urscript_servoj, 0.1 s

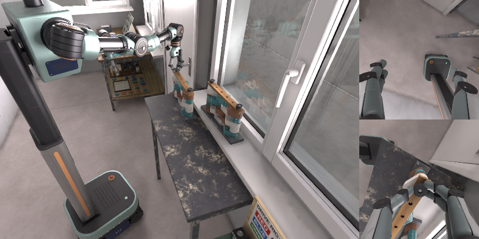R joints 66 -15 27 -6 -94 5, 675 -77 200, -1 0 -100, 99 15 -1, 20, tips 0 -19 146, 12 18 146, -12 19 147. L joints 5 23 112 25 -115 99, 424 328 123, 0 0 -100, 0 -100 0, 126, tips 0 75 145, 12 -74 147, -12 -74 147. Torso joints 892. Base. Camera -112 -1030 782, 51 59 -62, 76 -65 0
servoj([1.1555, -0.2620, 0.4731, -0.1036, -1.6436, 0.0816]) # right
rq_move(214) # right
set_thumb([0.000, -0.019, 0.146]) # right
set_index([0.012, 0.018, 0.146]) # right
set_middle([-0.012, 0.019, 0.147]) # right
servoj([0.0856, 0.3972, 1.9563, 0.4398, -2.0065, 1.7322]) # left
rq_move(0) # left
set_thumb([0.000, 0.075, 0.145]) # left
set_index([0.012, -0.074, 0.147]) # left
set_middle([-0.012, -0.074, 0.147]) # left
set_torso([0.892])
set_base([0.000, 0.000, 0.0000])

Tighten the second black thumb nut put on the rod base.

servoj([1.1587, -0.2634, 0.4661, -0.1058, -1.6383, 0.5643]) # right
rq_move(245) # right
set_thumb([0.000, -0.008, 0.142]) # right
set_index([0.012, 0.012, 0.144]) # right
set_middle([-0.012, 0.009, 0.144]) # right
servoj([0.0853, 0.3961, 1.9576, 0.4385, -2.0076, 1.7322]) # left
set_base([0.000, 0.000, -0.0004])
